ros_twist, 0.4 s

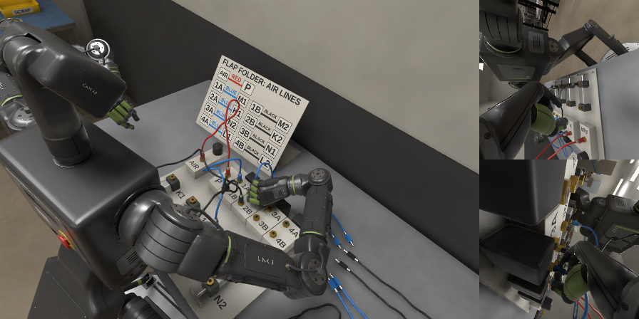R 421 -146 63, 16 87 -47, -98 18 -2, 2, tips 18 34 106, 18 57 108, 6 45 63, -10 43 55, -22 42 50. L 292 237 212, 31 -53 -79, 86 50 0, 13, tips 15 -27 124, 15 -67 125, 6 -44 74, -10 -41 66, -21 -39 60. Base. Camera -120 -462 826, 58 40 -71, 61 -79 6

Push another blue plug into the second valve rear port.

right_twist: {linear: {x: -0.004, y: -0.018, z: 0.006}, angular: {x: 0.00, y: 0.00, z: 0.00}}
right_gripper: {position: 0.009}
right_thumb: {thumb_x: -0.008, thumb_y: -0.048, thumb_z: 0.019}
right_index: {index_x: -0.010, index_y: 0.047, index_z: 0.019}
right_middle: {middle_x: 0.000, middle_y: 0.000, middle_z: 0.000}
right_ring: {ring_x: 0.000, ring_y: 0.000, ring_z: 0.000}
right_little: {little_x: 0.000, little_y: 0.000, little_z: 0.000}
left_twist: {linear: {x: -0.001, y: 0.000, z: 0.000}, angular: {x: 0.00, y: 0.00, z: 0.00}}
left_gripper: {position: 0.013}
left_thumb: {thumb_x: 0.000, thumb_y: 0.000, thumb_z: 0.000}
left_index: {index_x: 0.000, index_y: 0.000, index_z: 0.000}
left_middle: {middle_x: 0.000, middle_y: 0.000, middle_z: 0.000}
left_ring: {ring_x: 0.000, ring_y: 0.000, ring_z: 0.000}
left_little: {little_x: 0.000, little_y: 0.000, little_z: 0.000}
cmd_vel: {linear: {x: 0.000, y: 0.000}, angular: {z: 0.000}}
